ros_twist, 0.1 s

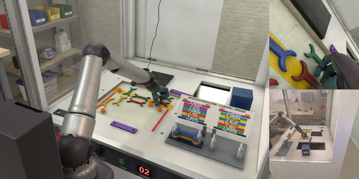R 725 -38 -21, 3 -26 -97, 100 -2 3, 11, tips 18 28 106, 18 66 108, 6 43 74, -10 40 66, -22 39 60. Base. Camera -337 -417 693, 78 40 -49, 46 -89 1

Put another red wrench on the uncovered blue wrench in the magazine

twist: {linear: {x: 0.000, y: 0.000, z: 0.000}, angular: {x: 0.00, y: 0.00, z: 0.00}}
gripper: {position: 0.011}
thumb: {thumb_x: 0.000, thumb_y: 0.000, thumb_z: 0.000}
index: {index_x: -0.010, index_y: -0.001, index_z: 0.007}
middle: {middle_x: 0.000, middle_y: 0.000, middle_z: 0.000}
ring: {ring_x: 0.000, ring_y: 0.000, ring_z: 0.000}
little: {little_x: 0.000, little_y: 0.000, little_z: 0.000}
cmd_vel: {linear: {x: 0.000, y: 0.000}, angular: {z: 0.00}}
